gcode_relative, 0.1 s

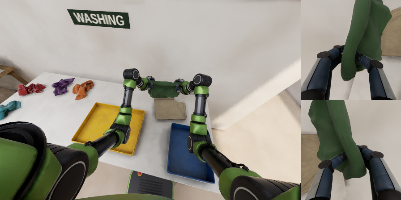R 720 -109 312, 76 44 -47, 58 -15 80, 3, tips 0 -7 144, 12 12 148, -12 13 148. L 716 77 312, 75 -47 -47, -58 -13 -80, 2, tips 0 6 143, 12 -13 147, -12 -13 147. Base. Head 8 52. Camera 112 9 869, 61 9 -79, 14 -99 0

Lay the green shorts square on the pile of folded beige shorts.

T1 G91 G1 X0.0 Y0.0 Z0.0 A0.0 B0.0 C0.0 S0.0
T2 G91 G1 X0.0 Y0.0 Z0.0 A0.0 B0.0 C0.0 S0.0
M100 (base) 3.0 -9.3 0.0
